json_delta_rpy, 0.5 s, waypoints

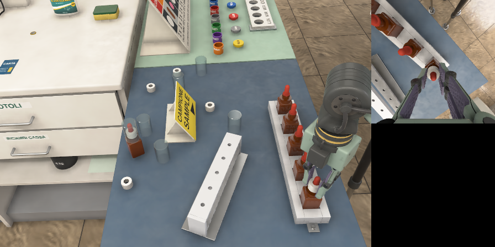R 469 228 103, 1 0 -100, -69 72 0, 25. Base. Camera 697 639 715, 5 -70 -71, -100 1 -8

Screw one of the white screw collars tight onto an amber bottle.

{"arm": {"position": {"x": -0.9, "y": 0.8, "z": -3.1}, "rotation": {"roll": -0.3, "pitch": 0.4, "yaw": -20.9}, "grip": 0.19}}
